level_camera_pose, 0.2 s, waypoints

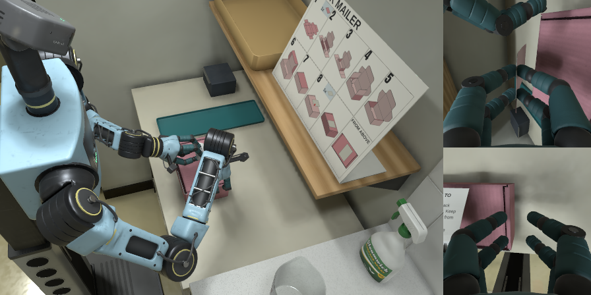R 39 963 642, 2 99 11, 32 10 -94, 24, tips 19 -20 131, 19 20 131, -19 20 131, -19 -20 131. L -24 935 736, 85 45 28, -43 89 -14, 0, tips 18 5 130, 19 -7 130, -19 -7 130, -19 5 130. Base. Camera 1906, 4 78 63, 100 -6 0
R510741410502599511532510406024t500500500i500500500m500500500r500500500 L494734434585545528457589486000t500500500i500500500m500500500r500500500 B500500500

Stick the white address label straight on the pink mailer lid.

Rr500499500 L492740433585545529458590486000t500495498i500512494m500511495r500490495
